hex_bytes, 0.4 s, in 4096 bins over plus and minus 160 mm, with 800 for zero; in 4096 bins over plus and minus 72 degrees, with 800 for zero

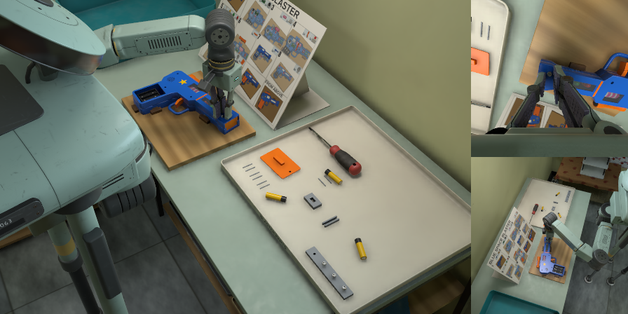R -54 928 1096, -1 100 0, -81 0 58, 14. Base. Camera 1004, -2 71 71, 100 3 0

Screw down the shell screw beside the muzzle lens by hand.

81C8497FC8037FC27DE24800800800
